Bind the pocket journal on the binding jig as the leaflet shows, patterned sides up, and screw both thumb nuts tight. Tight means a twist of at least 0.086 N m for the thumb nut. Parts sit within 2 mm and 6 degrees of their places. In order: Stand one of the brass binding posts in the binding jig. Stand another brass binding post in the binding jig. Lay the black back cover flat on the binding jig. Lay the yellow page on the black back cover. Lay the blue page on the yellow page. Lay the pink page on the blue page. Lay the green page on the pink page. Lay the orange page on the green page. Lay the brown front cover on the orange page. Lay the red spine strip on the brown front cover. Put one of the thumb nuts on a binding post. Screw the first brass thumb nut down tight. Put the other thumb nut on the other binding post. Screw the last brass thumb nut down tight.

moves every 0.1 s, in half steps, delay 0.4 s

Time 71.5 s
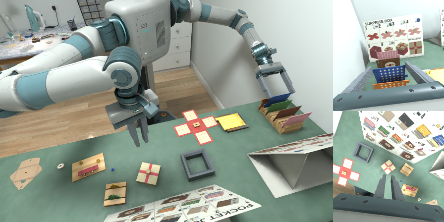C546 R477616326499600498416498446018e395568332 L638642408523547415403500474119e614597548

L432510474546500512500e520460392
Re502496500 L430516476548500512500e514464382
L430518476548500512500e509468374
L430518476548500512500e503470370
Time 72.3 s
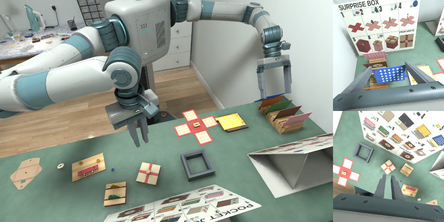C546 R477616325499600498416498446018e394567332 L621637398514583446403500475119e621583516

L430532480546500512500
L430542480546500512500
L430552480546500512500
L430560480546500512500
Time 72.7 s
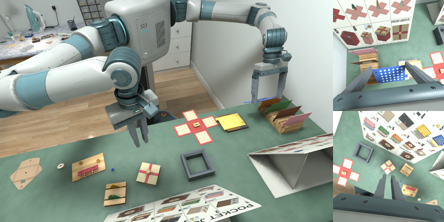C546 R477616325499600498416498446018e394567332 L609640394508595470403500475119e619579495

L430562478546500510500
L430562480546500510500
L432560480544500510500
L440558482540500510500
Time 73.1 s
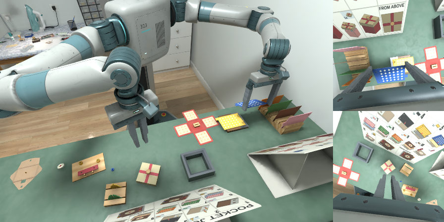C546 R477616325499600498416498446018e394567332 L598648390501600496403500475119e612580474

L450552486532500508500e418534400
L466546492522500504500e438524434
L480540498
L492530500504500500500
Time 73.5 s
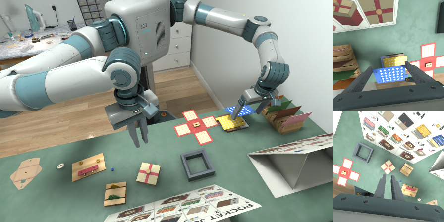C546 R477617325499600498416498446018e394567332 L587658386494597522403500474119e599586454

L496520502
hold
hold
hold
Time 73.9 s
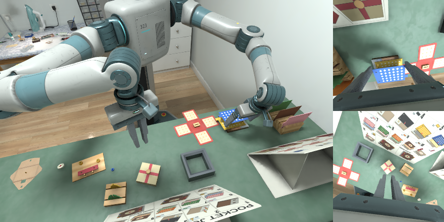C546 R477617325499600498416498446018e395567332 L582666384491594534403500474119e592589446

hold
hold
hold
L502498506
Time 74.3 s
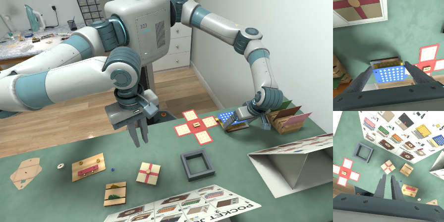C546 R477616325499600498416498446018e394567332 L581668384491594534403500474119e591590445

hold
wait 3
L500500502
L500502502
L500504502
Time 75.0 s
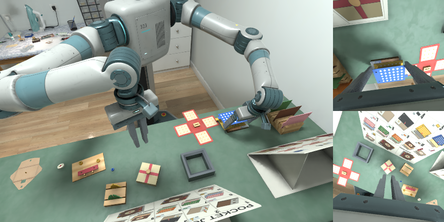C546 R477616325499600498416498446018e394567332 L582668384491594534403500474119e591590446

L498506504
L498508504
L500510504
L500512504498500500500
L500514502496500500500
L500514502494500498500
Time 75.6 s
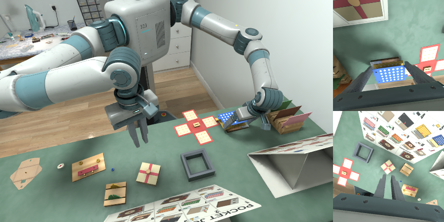C546 R477617325499600498416498446018e394567332 L582669384491594534403500474119e591591446

L500514502492500498500
L500512504492500498500
L498508504
L500504502496500500500
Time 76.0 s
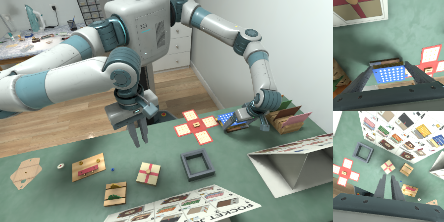C546 R477617325499600498416498446018e394567332 L582671384491594533403500474119e592592446

hold
hold
hold
L500498504500500500515
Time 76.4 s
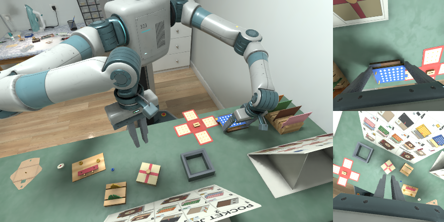C546 R477616325499600498416498446018e394567332 L582673384492595530403500474119e593593448

hold
hold
hold
hold
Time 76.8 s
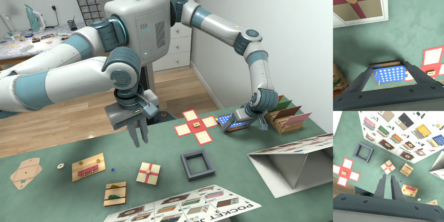C546 R477616325499600498416498446018e394567332 L582674384492595529403500474127e593593449

L500490502
L500478502
L504458502496500498500
L512442504492500498500
L526432504482500496500
L542430504474500494500
L558432504464500492500e562458576
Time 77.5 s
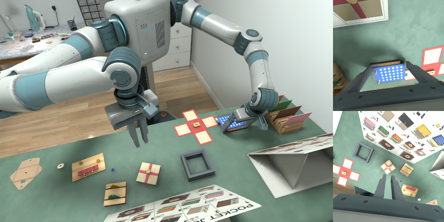C546 R477617325499600498416498446018e394567332 L582672384492595529403500475128e594592449

L568432504458500490500
L572434504454500488500
L572432502454500488500
L572434502454500488500
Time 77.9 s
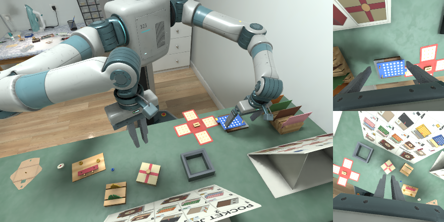C546 R477617325499600498416498446018e394567332 L586662384495598520403500474128e602585458

L572436504454500490500
L574446504452500490500
L574458504452500488500
L574474504452500488500
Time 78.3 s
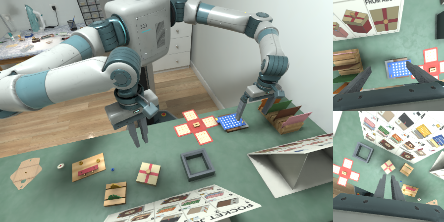C546 R477616325499600498416498446018e394567332 L598651385502600495403501475128e612580474

L572484504452500488500e522526602
L572490504452500488500
L574490506452500488500
L572492506454500488500
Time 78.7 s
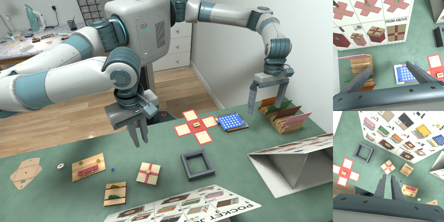C546 R477616325499600498416498446018e394567332 L610643385508595469403500474128e618581492

L572490506452500488500
L572490506452500488500
L572490508452500488500
L570490508452500488500
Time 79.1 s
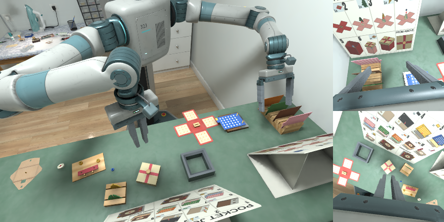C546 R477616325499600498416498446018e394567332 L622641385515583446403500474128e620586509

L568490510454500488500
L564492508458500488500
L556498504464500490500
L540508498474500492500
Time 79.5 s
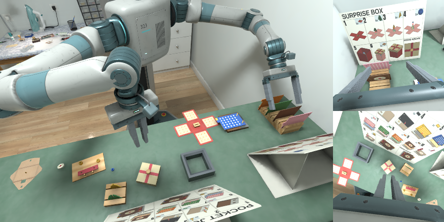C546 R477616325499600498416498446018e394567332 L634640386519565426403500474128e619594522

L526518492484500496500
L512520490
L504518490496500498500
hold
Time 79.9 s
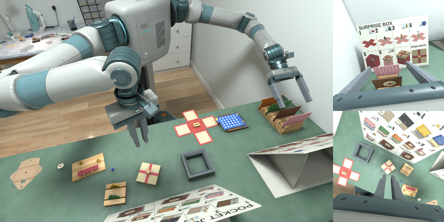C546 R477616326499600498416498446018e394567332 L644640386522546414403500475128e617601529

hold
hold
hold
hold
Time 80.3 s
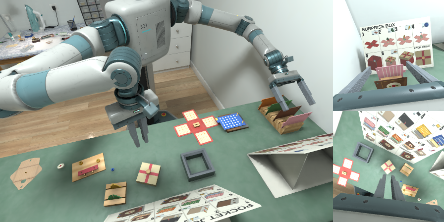C546 R477616325499600498416498446018e394567332 L646643385523541412403500475128e616604528

hold
L498498500
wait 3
L498500498
L500504494
L502512486
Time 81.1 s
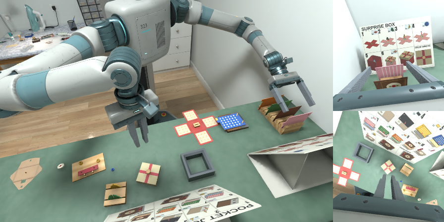C546 R477616325499600498416498446018e394567332 L646643384523541412403500475128e616605528

L504518480
L504520476
L504518476
L504512480
L502508486
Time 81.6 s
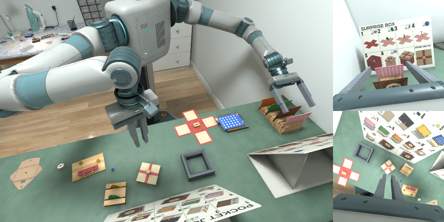C546 R477616326499600498416498446018e394567332 L647645383523541412403500475128e616606525

hold
hold
hold
L500498502500500500487
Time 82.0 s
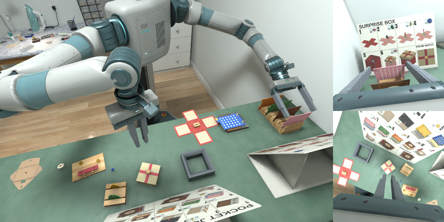C546 R477616325499600498416498446018e394567332 L648648379523541412403500475128e616607521

hold
hold
hold
hold
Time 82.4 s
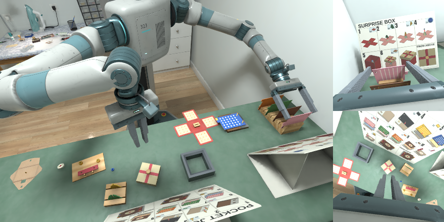C546 R477616326499600498416498446018e394567332 L648648378523541412403500475128e616608521

hold
L498490502
L498478500
L496460498502500500500
L494444494506500502500e514452486
L490428486512500504500e520426470
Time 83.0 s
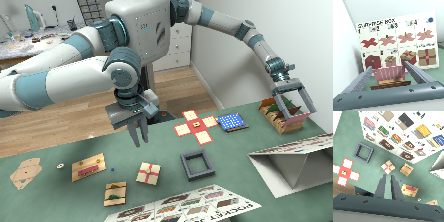C546 R477616325499600498416498446018e394567332 L648648378523541412403500475119e616607521

L486418478520500506500e522408454
L478416474530500508500e518404442
L468424474536500508500e514402428
L454446484540500510500e506418432
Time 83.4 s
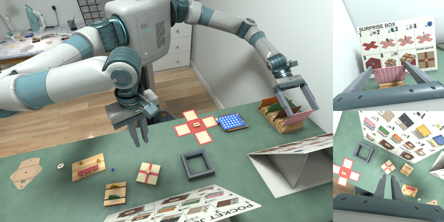C546 R477616326499600498416498446018e394567332 L647641377523543413403500475119e617601520

L442472494542500510500e502426428
L432494506544500512500e496444432
L424510514546502512500e494448432
L420516516548502512500e490454428
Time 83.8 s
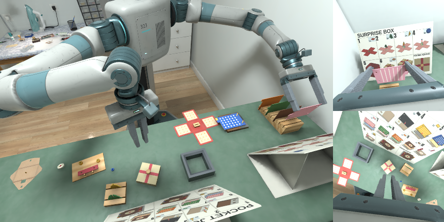C546 R477617325499600498416498446018e394567332 L643629373521558422403500474119e620586511

L420520518548500512500
L420518518548500512500
L420518520548500512500
L420516520548500512500
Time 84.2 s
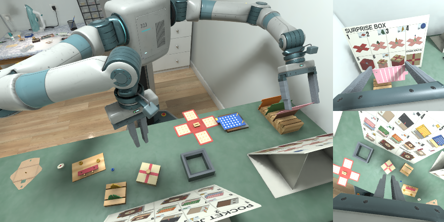C546 R477617326499600498416498446018e394567332 L632629374516577438403500475119e620577501

L420518522546500512500
L420524520546500512500
L418536520546500512500
L418550520548500512500
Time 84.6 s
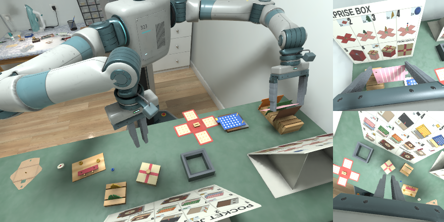C546 R477616325499600498416498446018e395568332 L619633376510591461403500475119e617571488

L420566522548500512500
L420576522548500512500e446528400
L418582522546500512500e442536404
L418582522546500512500
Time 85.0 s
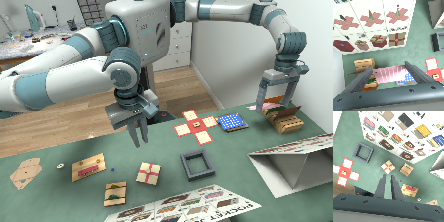C546 R477616325499600498416498446018e395568332 L606638379504599486403500475119e611570474

L420582522544500510500
L430576520540500510500
L440568516534500508500
L460556512524500506500
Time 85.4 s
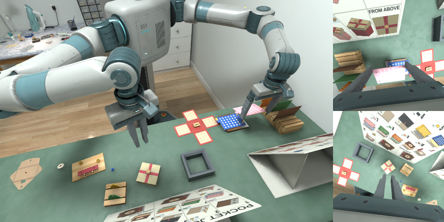C546 R477616325499600498416498446018e394567332 L593651382496599512403500475119e603575458

L476546508
L490532506
L496522504
hold
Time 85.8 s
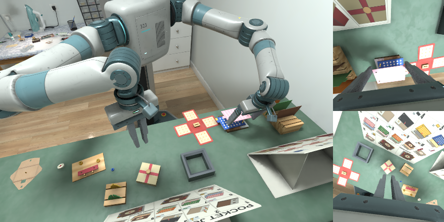C546 R477617325499600498416498446018e394567332 L583663384491594532403500475119e593584446

hold
L500500502
hold
hold
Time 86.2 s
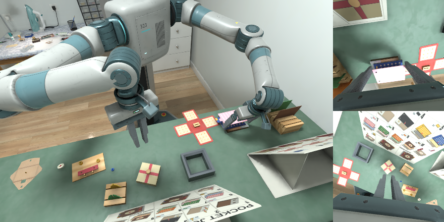C546 R477616325499600498416498446018e394567332 L581668384491593534403500475119e591587445

hold
L500498504
L502498504
hold
hold
L500498504
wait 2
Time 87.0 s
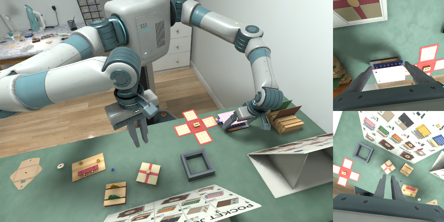C546 R477616325499600498416498446018e394567332 L582668384491593534403500475119e591587445

hold
L500500504
L500502504
L500504504
L500506504
L500510504
L498512504
L498512504496502498500
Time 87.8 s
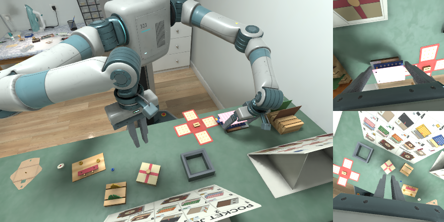C546 R477616325499600498416498446018e394567332 L582668384491593534403500475119e591587445

L500512502494502498500
L500512504490500498500
L500510504492500498500
L500508502492500498500
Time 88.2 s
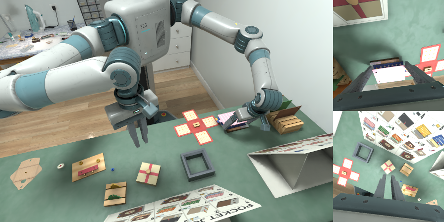C546 R477616325499600498416498446018e394567332 L581670385491593534403500475119e591589445

L500504502
hold
hold
hold
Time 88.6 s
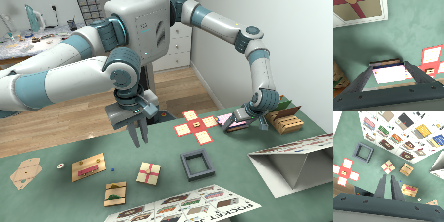C546 R477616325499600498416498446018e394567332 L582672385492595530403500475119e593589448

L498498504500500500515
hold
hold
L500488502e496490492
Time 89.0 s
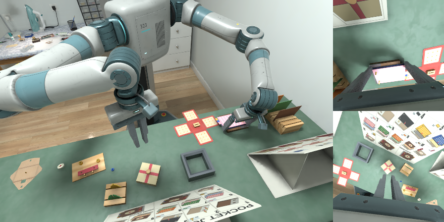C546 R477617325499600498416498446018e394567332 L582673384493595529403500475119e594589448

L502478502
L506458504496500500500
L512446510492500498500
L526438516480500496500
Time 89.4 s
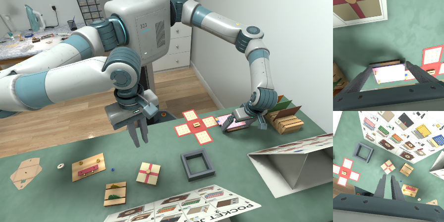C546 R477617325499600498416498446018e394567332 L581673385493595529403500475128e594589448

L540440522470500492500
L554442528462500490500
L560446532458500490500
L564444532456500490500e568470622
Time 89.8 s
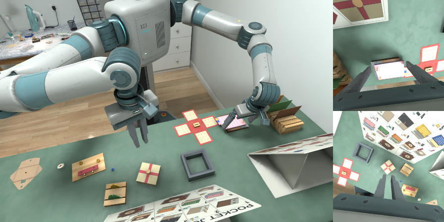C546 R477617325499600498416498446018e394567332 L583666385494597525403500476128e598584452

L564444532454500490500e561474630
L564442532454500490500e553478632
L564446534454500490500e545486634
L564452534454500490500
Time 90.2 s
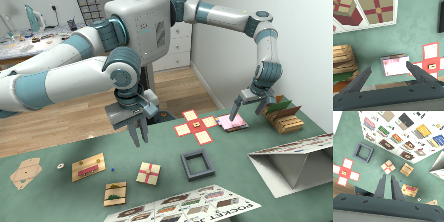C546 R477616325499600498416498446018e394567332 L592657390500600503403501475128e610578471

L566458534454500490500
L566472534454500490500
L566484534454500488500
L564494534454500488500
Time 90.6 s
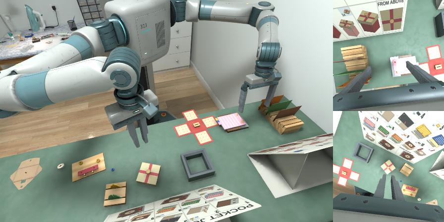C546 R477617325499600498416498446018e394567332 L603648394506597477403501475128e618575493

L564496534452500488500
L564496536452500488500
L564496536452500488500
L564494536452500488500
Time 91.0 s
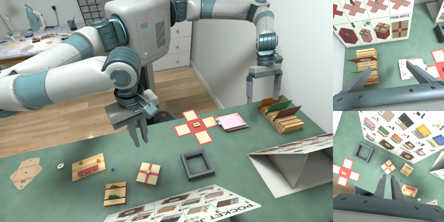C546 R477616325499600498416498446018e394567332 L614645400513588454403501475128e621579514

L562496536452500488500
L562494538454500488500
L560494538454500490500
L556498532458500490500
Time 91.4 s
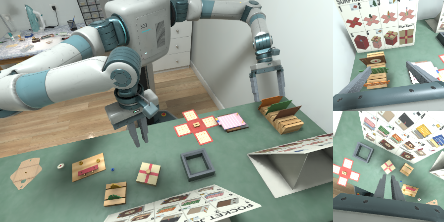C546 R477616326499600498416498446018e394567332 L624645405518571432403500475128e619586535

L548504526464500492500
L532512512476500494500
L522520502486500496500
L510520494
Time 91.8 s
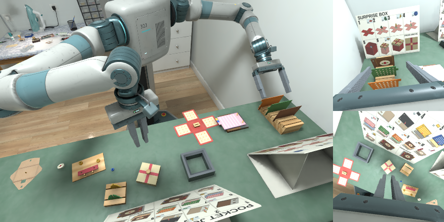C546 R477616326499600498416498446018e394567332 L634644411522551417403500475128e614592550

L504518492
hold
L500504498
hold
